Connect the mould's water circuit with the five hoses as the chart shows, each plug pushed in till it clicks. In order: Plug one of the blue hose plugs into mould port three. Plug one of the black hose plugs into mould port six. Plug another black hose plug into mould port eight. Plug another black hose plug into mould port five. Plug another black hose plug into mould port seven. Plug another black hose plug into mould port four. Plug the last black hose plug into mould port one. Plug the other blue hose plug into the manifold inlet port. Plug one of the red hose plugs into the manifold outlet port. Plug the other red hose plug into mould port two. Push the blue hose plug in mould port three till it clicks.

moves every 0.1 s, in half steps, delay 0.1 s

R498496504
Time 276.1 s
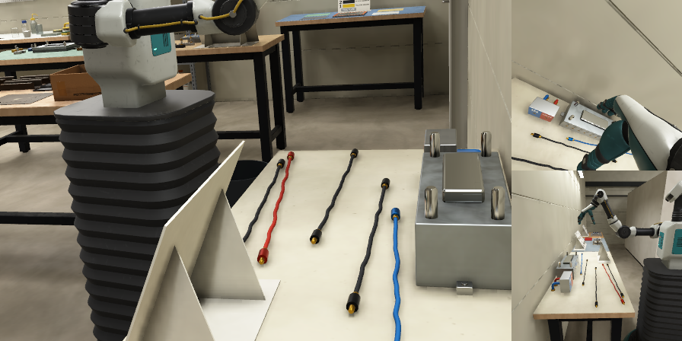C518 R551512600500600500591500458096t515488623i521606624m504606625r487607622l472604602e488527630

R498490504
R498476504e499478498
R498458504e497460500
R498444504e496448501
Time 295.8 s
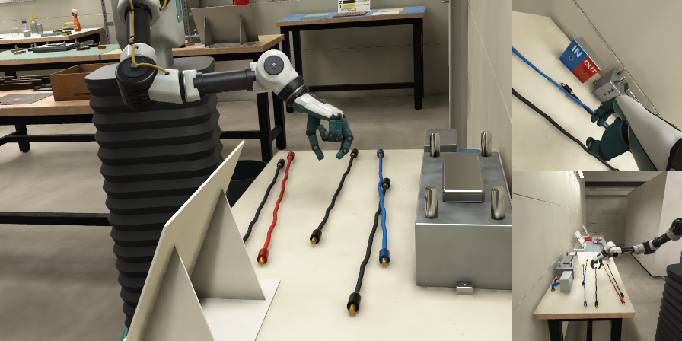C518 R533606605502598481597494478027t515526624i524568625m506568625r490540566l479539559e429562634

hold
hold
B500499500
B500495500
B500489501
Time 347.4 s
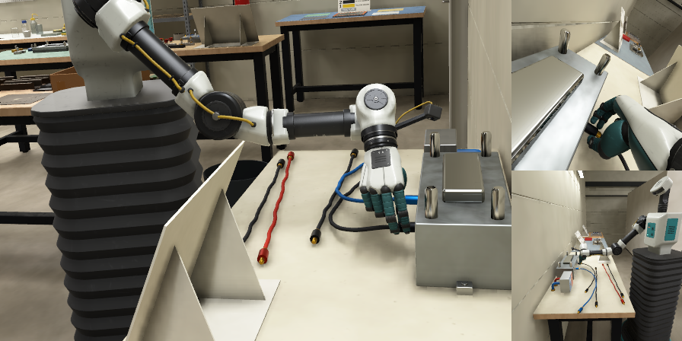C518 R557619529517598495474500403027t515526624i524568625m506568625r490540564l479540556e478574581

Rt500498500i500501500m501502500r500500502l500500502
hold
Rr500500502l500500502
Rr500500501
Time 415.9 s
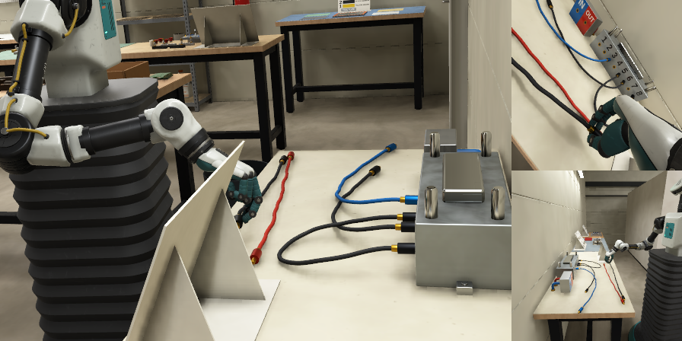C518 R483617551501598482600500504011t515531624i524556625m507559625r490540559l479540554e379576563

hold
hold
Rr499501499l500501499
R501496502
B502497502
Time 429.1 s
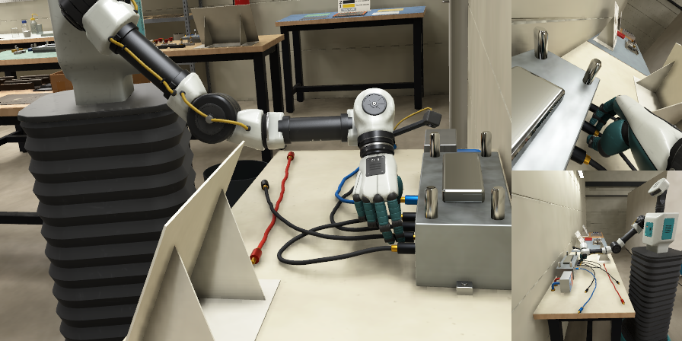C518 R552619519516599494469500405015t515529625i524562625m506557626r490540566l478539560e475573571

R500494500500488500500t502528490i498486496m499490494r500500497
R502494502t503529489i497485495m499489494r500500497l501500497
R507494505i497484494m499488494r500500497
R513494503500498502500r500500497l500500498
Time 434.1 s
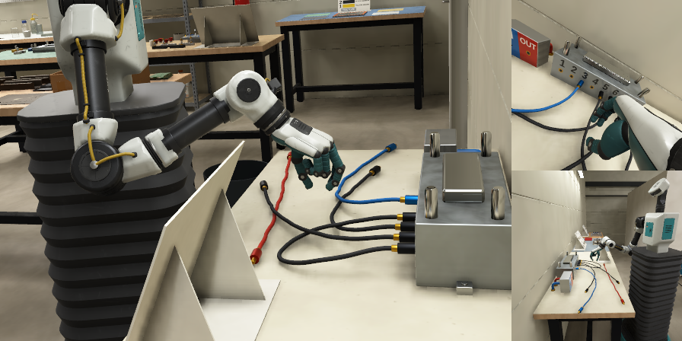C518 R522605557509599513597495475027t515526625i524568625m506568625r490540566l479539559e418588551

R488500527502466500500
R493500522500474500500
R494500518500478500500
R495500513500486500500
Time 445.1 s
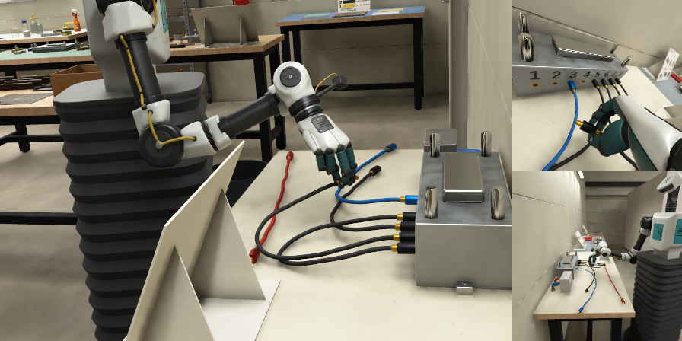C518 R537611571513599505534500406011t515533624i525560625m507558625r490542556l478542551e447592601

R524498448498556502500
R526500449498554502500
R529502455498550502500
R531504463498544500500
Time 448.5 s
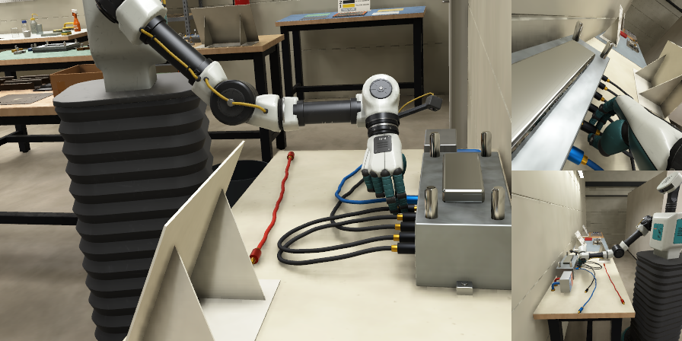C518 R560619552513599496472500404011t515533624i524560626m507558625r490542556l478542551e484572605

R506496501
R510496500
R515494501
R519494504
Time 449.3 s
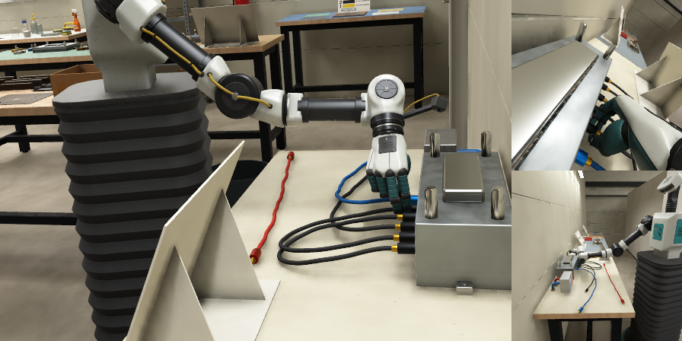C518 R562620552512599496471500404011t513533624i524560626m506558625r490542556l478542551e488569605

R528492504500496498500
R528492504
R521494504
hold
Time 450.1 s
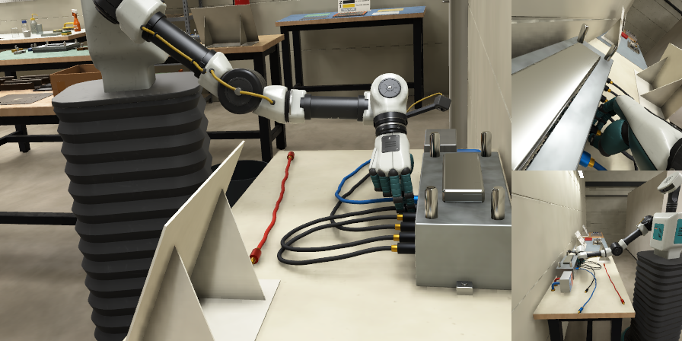C518 R563619552512599496472500404011t514533624i524561626m506558625r490542556l478542551e488569605

hold
R500496500
hold
hold
Rr500501500
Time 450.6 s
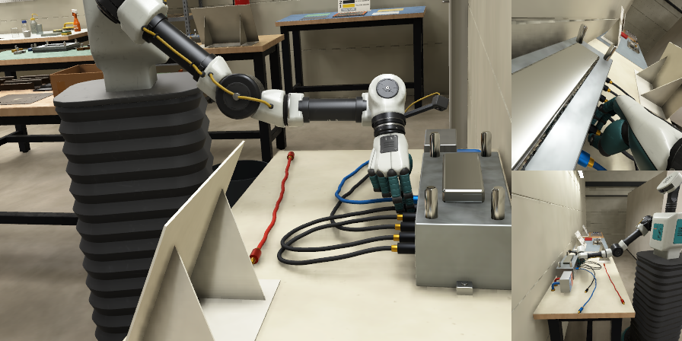C518 R563619552513599496471500404011t514533624i525560626m506558625r490543556l478542551e487570605

Rt503518494i498491497m499494496r500500502l500499501
Rt501504498i499500499m500503499r500498506l500499503
Rt501494500i500506500m500509500l501497506
Rt501493500i500507500m500510501r500498507l501498507
Rt501493501i499507500m500509501l501499505
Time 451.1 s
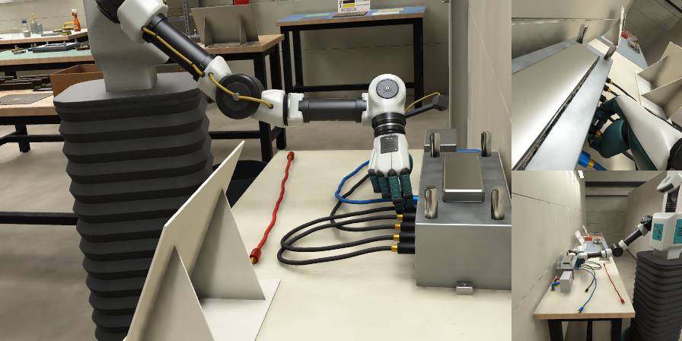C518 R563619551514599496472500404021t515529624i524565625m506565625r490540562l478539557e487570605

R496496501i499503500m500504500r500500504
Rt500499500
R496494501i500499500m501503501l500500501
R492478502
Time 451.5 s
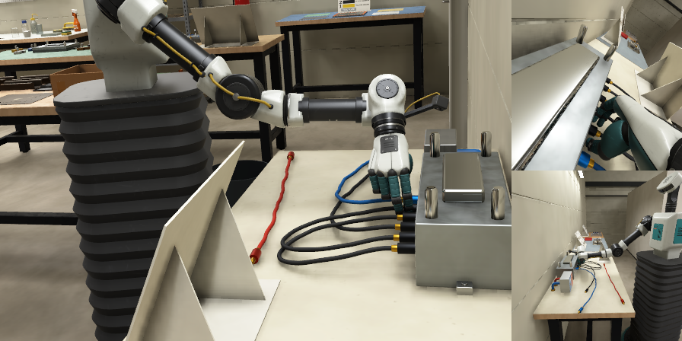C518 R563619551513599496472500404027t515525624i523568625m506567625r490540566l479539559e487570605

R483458506
R467438509
R455428518500496500500m500499500
R454434532500480500500
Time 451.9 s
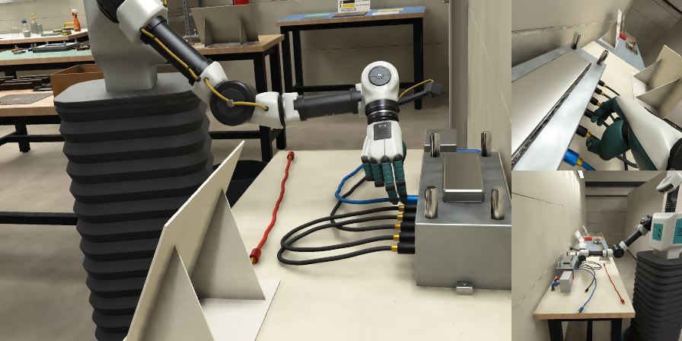C518 R558609553514599496472500404028t515525624i523568625m507569626r490540566l478539560e481574603

R460450550498460500500
R478474560498444500500
R495492560496438501500
R507502560496434499500
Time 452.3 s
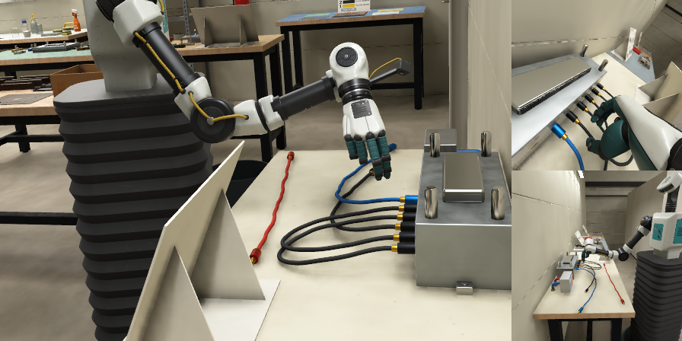C518 R553603563515599499506498400027t515525624i523568625m507568626r490540566l478539560e470583604

R511504559496434499500
R512504557498436498500
R512504555498440498500
R510504549499446496500
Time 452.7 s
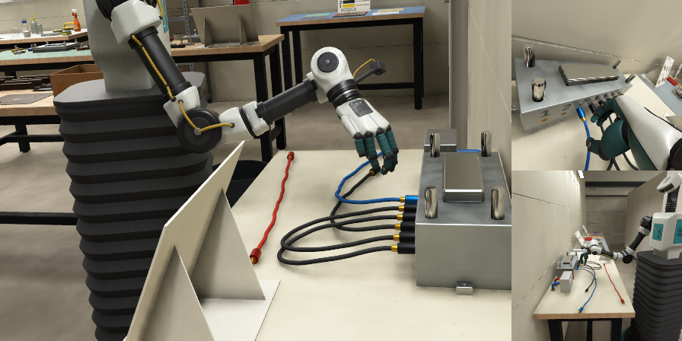C518 R556604573515599503543496410027t515525624i523568625m507568626r490540566l478539560e464587607

R509504543499454496500
R507502533500462498500
R505500525500470498500
R502498520500476498500
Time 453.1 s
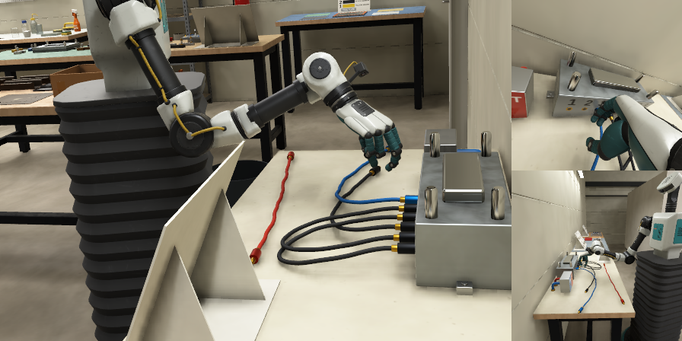C518 R558606581515599506569495427027t515525624i523568625m507568626r490540566l478539560e460589607

R502498518500482498500
R501498512
R499498506500496500500
hold
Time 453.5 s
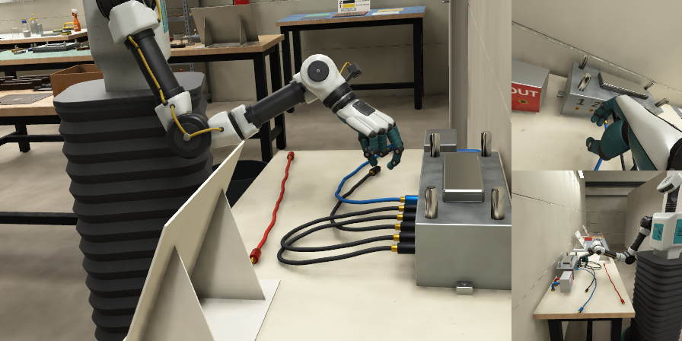C518 R558606583515599508576494435027t515525624i523568625m507568626r490540566l478539560e458589607

hold
hold
B499507504
B498520510
B497534517
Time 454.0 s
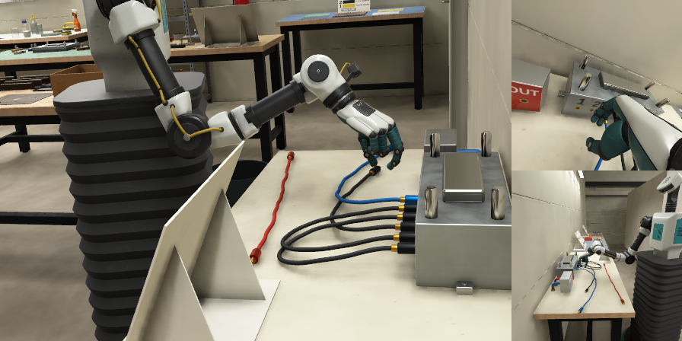C518 R558607585514599508577494436027t515525624i523568625m507568626r490540566l478539560e458590611

B496544522
B494552525
B494554526
B494552526
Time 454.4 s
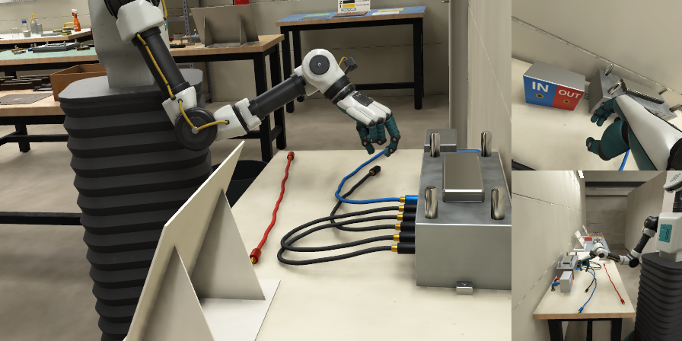C518 R561606616514599509581494441027t515525624i523568625m507568626r490540566l478539560e460590634

B495546523
B496536518
B498523512
hold
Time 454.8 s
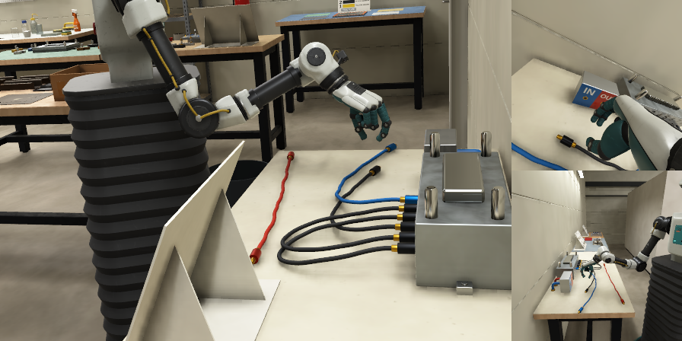C518 R561606640513599509584494446027t515525624i523568625m507568626r490540566l478539560e459589648

hold
R502500494
hold
hold
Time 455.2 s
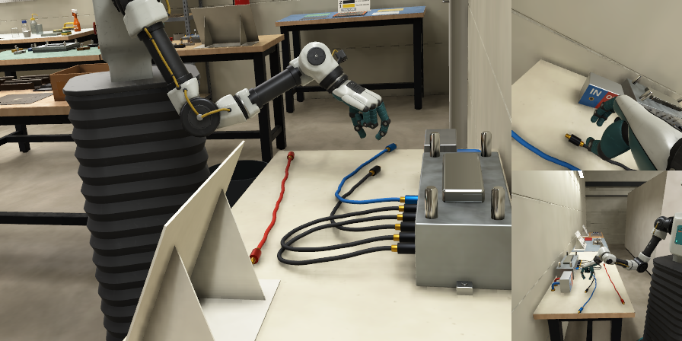C518 R562606642513599510584494447027t515525624i523568625m507568626r490540566l478539560e459589651

hold
hold
hold
hold
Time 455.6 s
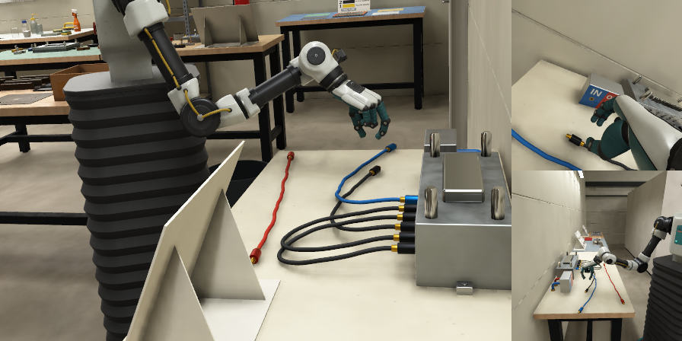C518 R562606643513599510584494447027t515525624i523568625m507568626r490540566l478539560e459589652

R498522498
R498546500
R498568502500502500500
R500572500
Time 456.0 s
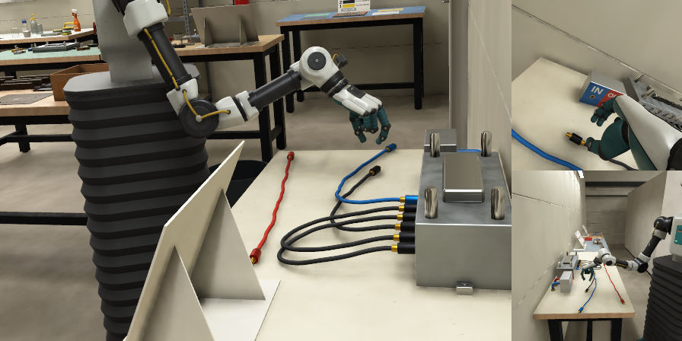C518 R562612642513599510584494447027t515525624i523568625m507568626r490540566l478539560e457590652

R498566500
R498556500
R498542502
R498530502
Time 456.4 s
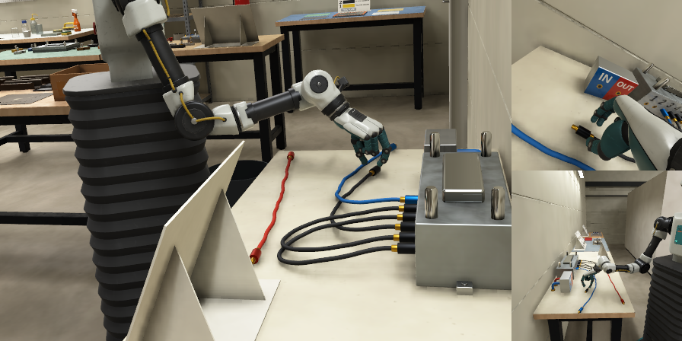C518 R562625642513599510584494446027t515525624i523568625m507568626r490540566l478539560e455591653

R498518502
R498512500
R498506500
hold
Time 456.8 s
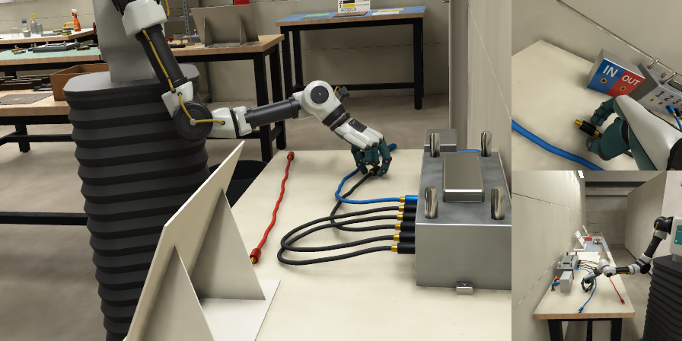C518 R562629642513599510584494446027t515525624i523568625m507568626r490540566l478539560e454592653

hold
Rt500504500i500495500m500494500
hold
Rt500505500i500495500m500494500
Rt500505500i500495500m500494500
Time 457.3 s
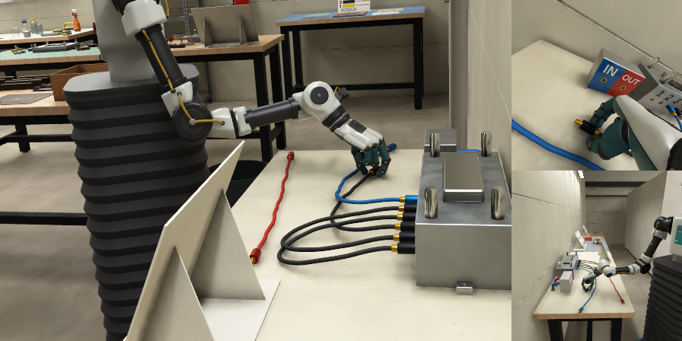C518 R562629642513599510584494446020t515528624i523563625m507563626r490540566l478539560e454592653

Ri500495500m500494500
Rt500505500i500495500m500494500
Rt499500500i500500499m500494500
Rt500503499i500498499m499498499
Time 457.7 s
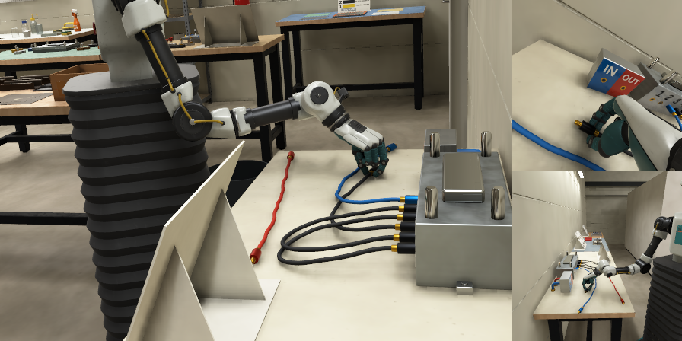C518 R562629642514599510584494446014t515529625i524560626m507557626r490540566l478539560e454592653

Rt500512496i499494498m499496497r500500499l501500499
Rt502522493i498490497m499492495r500500497l501500497
Rt502527490i498487496m499489494
Rr500500497
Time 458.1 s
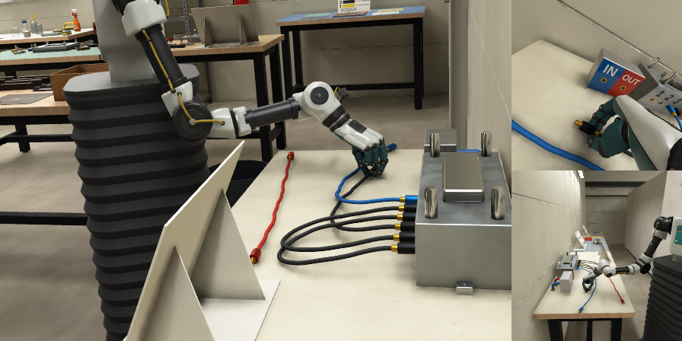C518 R562630642513599510584494446012t515530624i524559625m506556625r490540565l479539559e454592653

Rr500500497l501501497
hold
Ri497487495m500488494r500500497
Rr500501497l500500498
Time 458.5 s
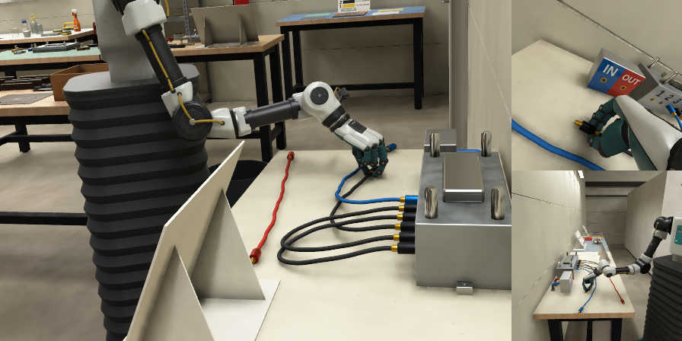C518 R562630642514599510584494446011t515531624i524559626m506556625r490540561l479540555e454592653

hold
Rr500501497l500500498
hold
hold
R498490500r500501499l500501499
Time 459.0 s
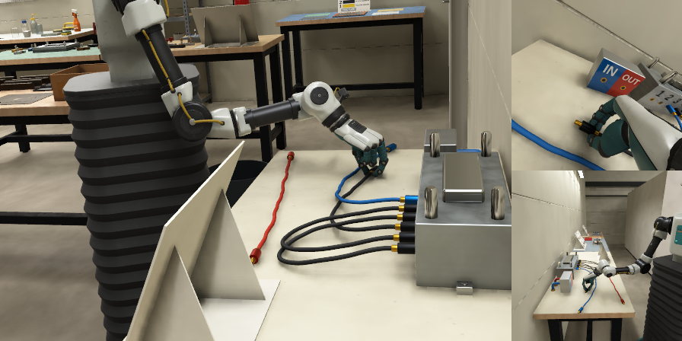C518 R562630642514599510584494446011t515531624i524559626m508556625r490541557l479540552e454592653

R496474494
R493458488500506500500
R491448481500518500500r500501499l500501499
R486450477502532502500
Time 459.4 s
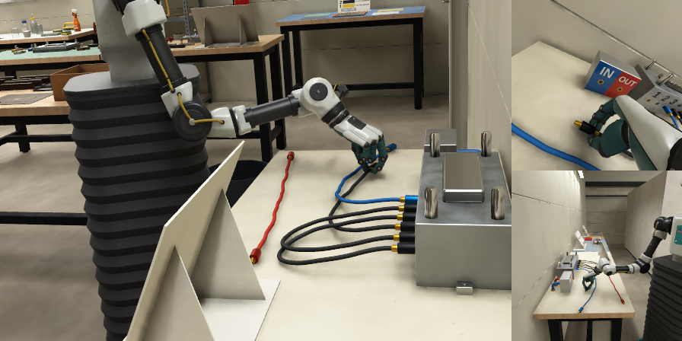C518 R561626641513599510583494445011t515531624i524559626m508556625r490542557l478541551e454592652

R484456477502540504500
R484466479504540504500
R487476483502538504500
R489480485502532504500
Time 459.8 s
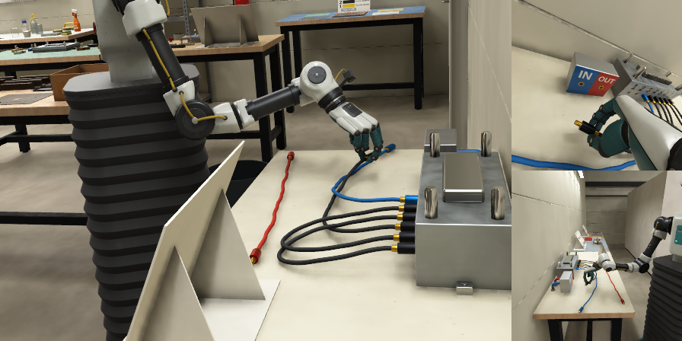C518 R558617635514599508565497424011t515531624i524559626m508556625r490543556l478542551e457591652

R491482489502526504500
R491486491502520502500
R493488492502516502500
R494490496500512502500
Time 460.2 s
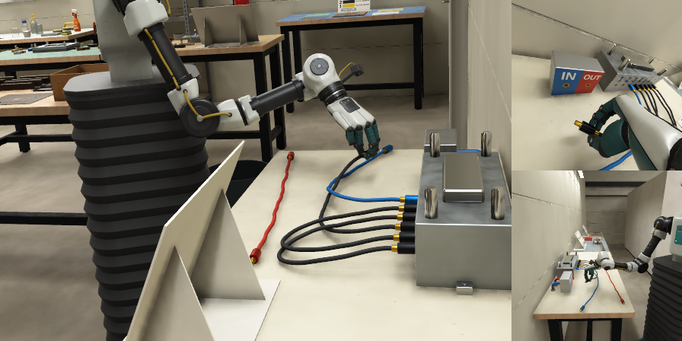C518 R557615633514599508551499414011t515531624i524559626m508556625r490543556l478542551e459590653

hold
hold
hold
B503500497
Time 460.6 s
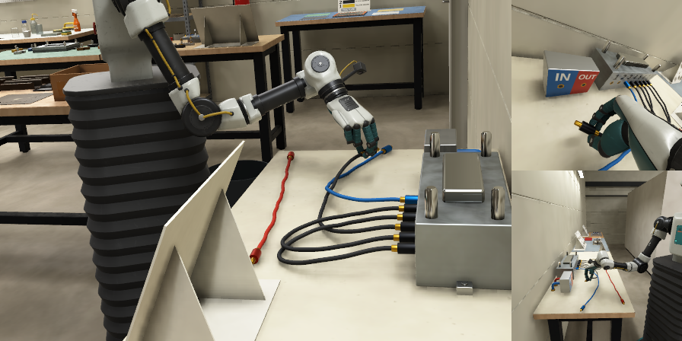C518 R556614632513599507548500412011t515531624i524559626m508556625r490543556l478542551e460589653

R498496500 B512498488
B523496476
B531495467
B535495464
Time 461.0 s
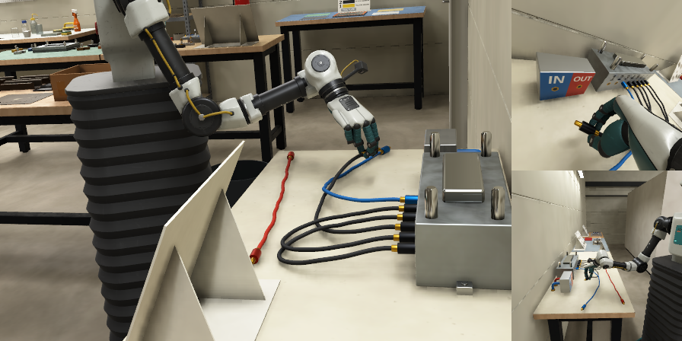C518 R557613627514599507545499411011t515531624i524559626m508556625r490543556l478542551e463589652

B532495467
B524496475
B512498488
R486490503
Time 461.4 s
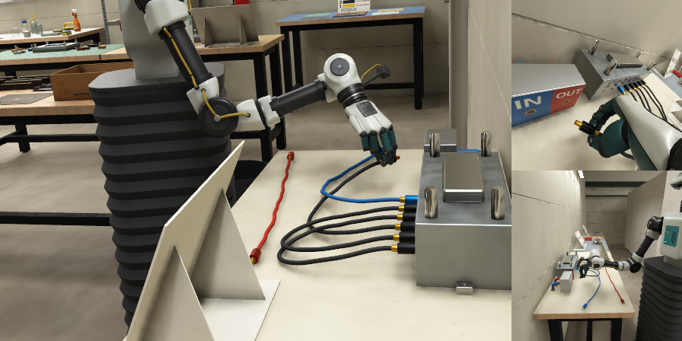C518 R565615614514599505536500407011t515531624i524559626m508556625r490543556l478542551e471590647

hold
hold
hold
hold
